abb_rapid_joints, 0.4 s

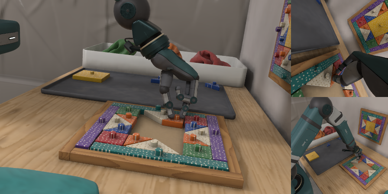R joints 4 37 115 -11 -24, 614 -42 826, 7 -25 -96, 97 26 0, 2, tips 15 33 125, 16 56 126, 6 44 69. Torso joints 591. Base. Camera 586 -661 1033, -7 96 -28, 99 10 9
MoveAbsJ [4.4,36.8,114.6,-11.1,-24.4], vmax, fine, tool0;
g_MoveTo 2.5;
Set_thumb [15.1,32.7,124.8];
Set_index [15.9,56.3,126.0];
Set_middle [6.3,44.0,68.6];
Set_torso [590.9];
Set_base [0.0,0.0,0.0];

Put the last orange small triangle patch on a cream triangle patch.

MoveAbsJ [4.1,37.1,114.6,-11.3,-24.2], vmax, fine, tool0;
g_MoveTo 0.0;
Set_thumb [16.6,37.8,123.7];
Set_index [16.5,53.0,124.6];
Set_middle [6.2,44.0,68.9];
Set_base [0.2,0.0,0.0];
